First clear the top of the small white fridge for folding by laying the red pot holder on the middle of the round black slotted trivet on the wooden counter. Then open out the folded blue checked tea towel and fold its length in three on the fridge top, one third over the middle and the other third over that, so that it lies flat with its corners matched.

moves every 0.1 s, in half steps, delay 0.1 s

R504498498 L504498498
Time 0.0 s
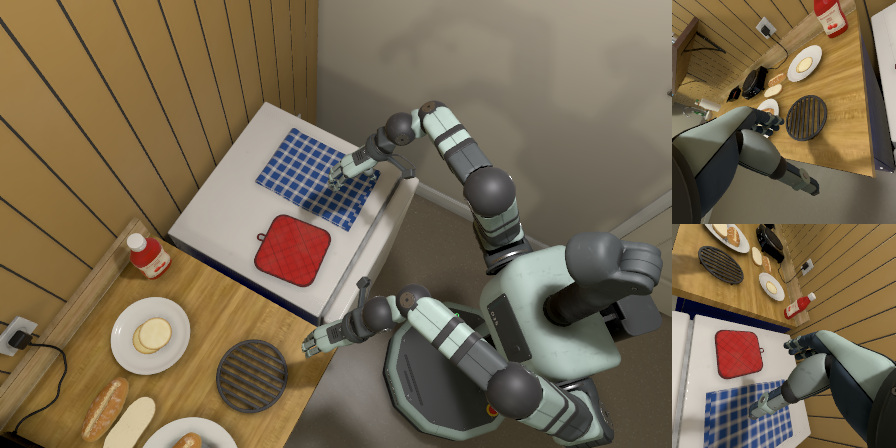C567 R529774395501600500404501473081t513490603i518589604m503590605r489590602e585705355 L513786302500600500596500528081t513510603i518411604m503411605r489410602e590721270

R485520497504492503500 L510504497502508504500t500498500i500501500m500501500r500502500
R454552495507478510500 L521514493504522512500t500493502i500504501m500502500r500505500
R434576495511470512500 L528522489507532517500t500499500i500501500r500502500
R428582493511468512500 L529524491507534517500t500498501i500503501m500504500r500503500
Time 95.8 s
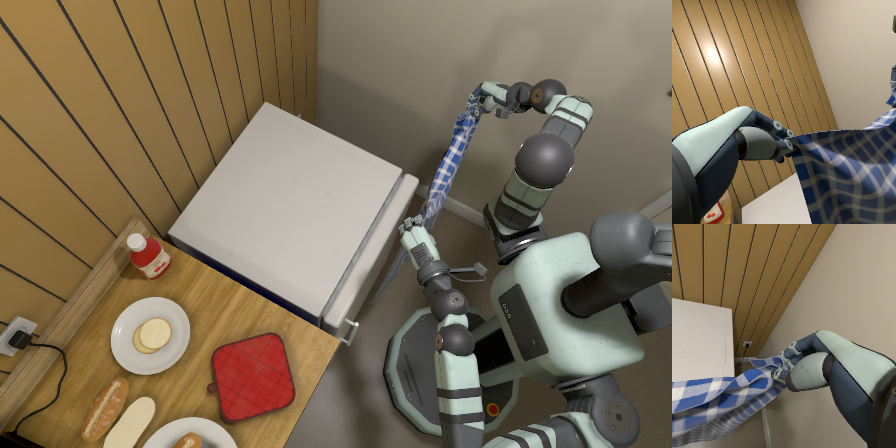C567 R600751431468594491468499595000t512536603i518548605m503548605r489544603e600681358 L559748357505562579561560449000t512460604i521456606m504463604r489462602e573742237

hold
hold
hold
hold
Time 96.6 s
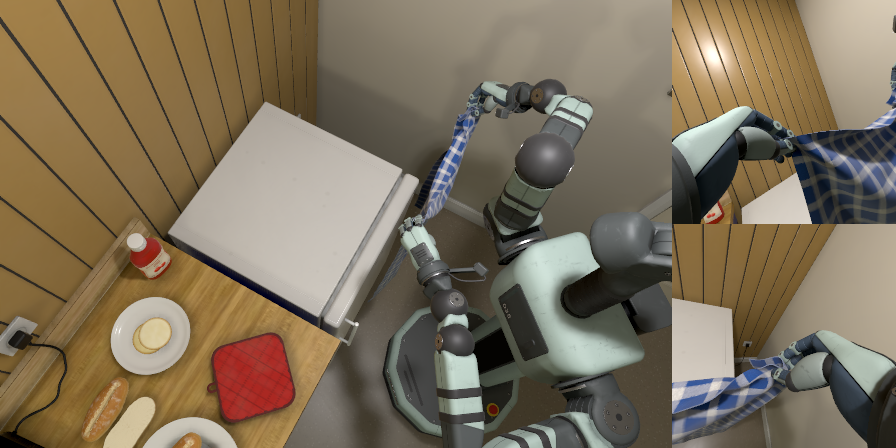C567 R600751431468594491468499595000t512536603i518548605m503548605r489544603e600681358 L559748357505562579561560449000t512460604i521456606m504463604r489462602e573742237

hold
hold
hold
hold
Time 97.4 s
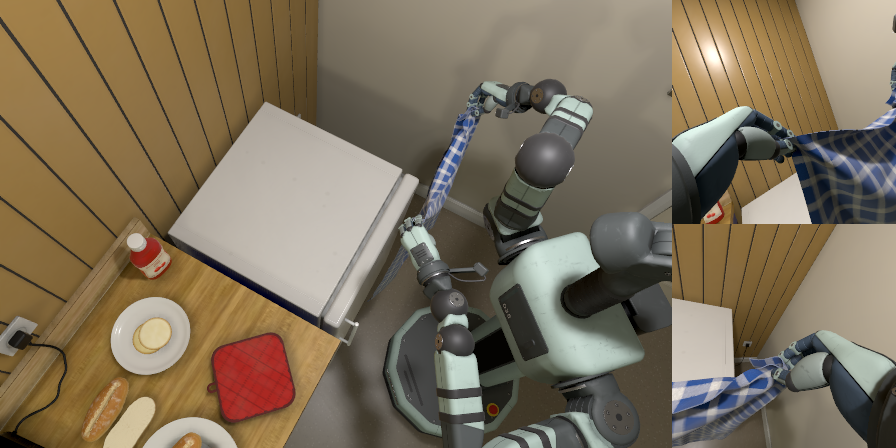C567 R600751431468594491468499595000t512536603i518548605m503548605r489544603e600681358 L559748357505562579561560449000t512460604i521456606m504463604r489462602e573742237

hold
hold
hold
hold
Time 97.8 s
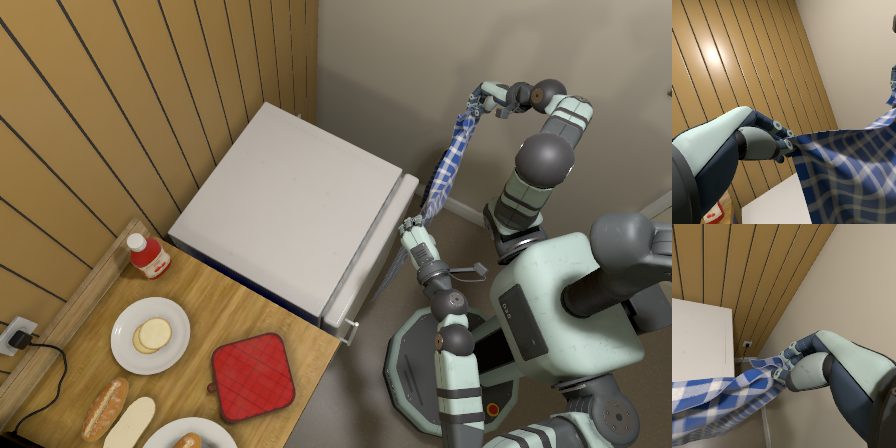C567 R600751431468594491468499595000t512536603i518548605m503548605r489544603e600681358 L559748357505562579561560449000t512460604i521456606m504463604r489462602e573742237

hold
hold
hold
hold
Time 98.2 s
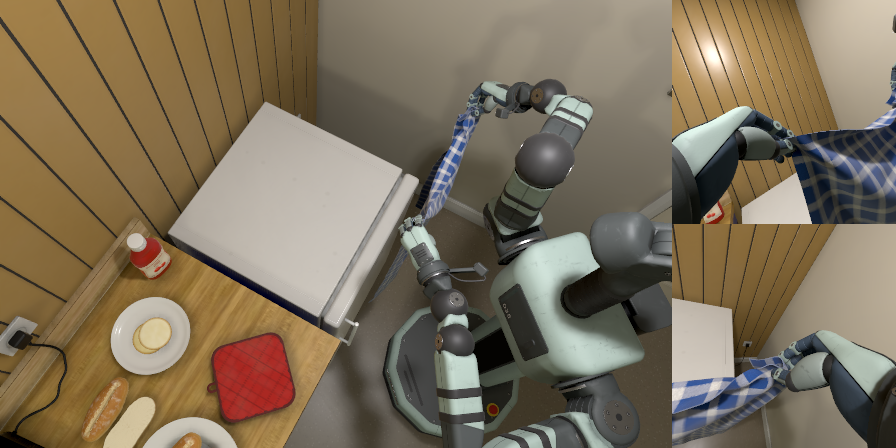C567 R600751431468594491468499595000t512536603i518548605m503548605r489544603e600681358 L559748357505562579561560449000t512460604i521456606m504463604r489462602e573742237

hold
hold
hold
hold
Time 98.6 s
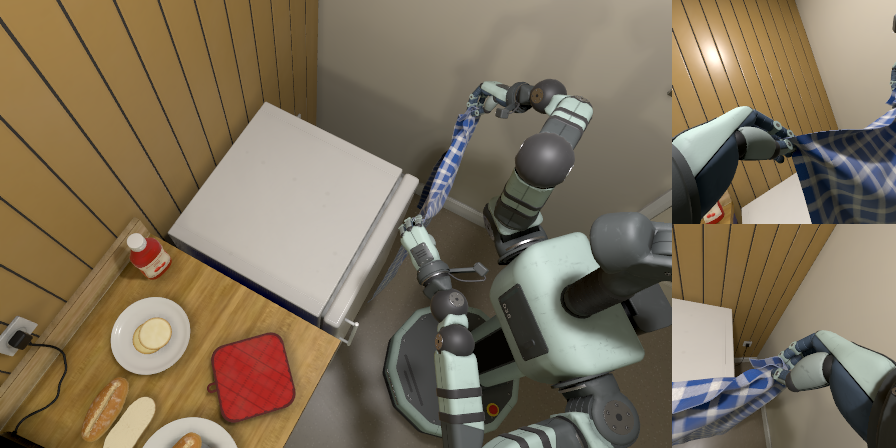C567 R600751431468594491468499595000t512536603i518548605m503548605r489544603e600681358 L559748357505562579561560449000t512460604i521456606m504463604r489462602e573742237

hold
hold
hold
hold
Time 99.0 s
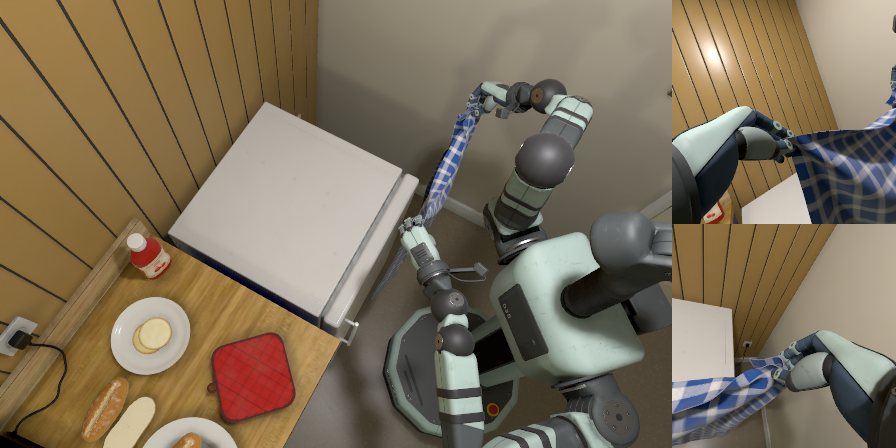C567 R600751431468594491468499595000t512536603i518548605m503548605r489544603e600681358 L559748357505562579561560449000t512460604i521456606m504463604r489462602e573742237

hold
hold
hold
hold
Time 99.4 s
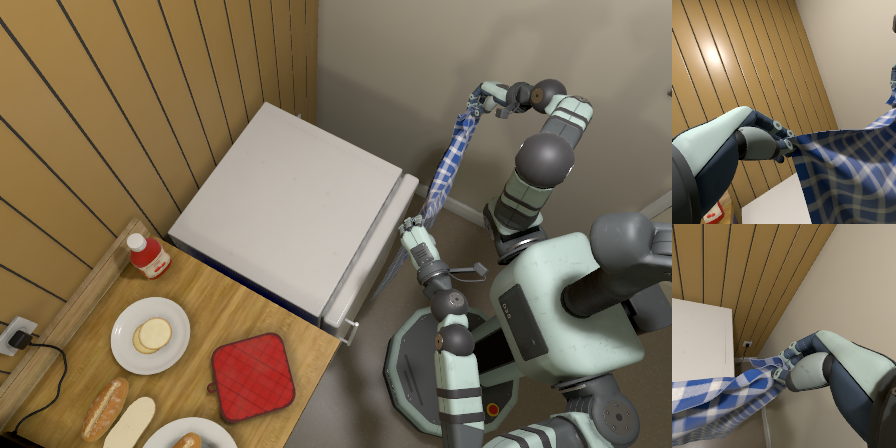C567 R600751431468594491468499595000t512536603i518548605m503548605r489544603e600681358 L559748357505562579561560449000t512460604i521456606m504463604r489462602e573742237

hold
hold
hold
hold
